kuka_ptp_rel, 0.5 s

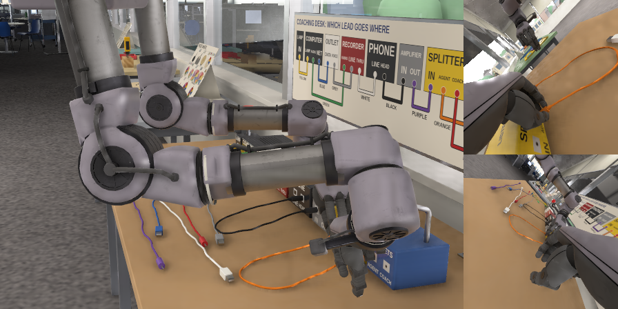R joints 8 8 91 60 -96 -98, 425 -170 894, 14 26 -96, -21 95 22, 29, tips 15 25 125, 22 69 126, 5 69 126, -11 40 66, -27 38 59. L joints 0 0 91 47 -74 -83, 426 124 842, 17 -18 -97, -27 94 -22, 6, tips 16 -36 124, 21 -58 125, 5 -56 125, -12 -43 56, -28 -40 51. Torso joints 603. Base. Camera 309 -961 1291, -8 96 -26, 100 8 0

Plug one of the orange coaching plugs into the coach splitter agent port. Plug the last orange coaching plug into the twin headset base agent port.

R: PTP_REL {A1 0.22, A2 -0.09, A3 -0.20, A4 -0.07, A5 0.00, A6 -0.05}
L: PTP_REL {A1 -1.13, A2 -0.35, A3 1.65, A4 -0.99, A5 2.77, A6 -1.55}
L: GRIP(0.0)
L: SET_thumb({thumb_x -1.4, thumb_y 0.6, thumb_z 0.7})
L: SET_middle({middle_x 0.0, middle_y -1.1, middle_z 1.1})
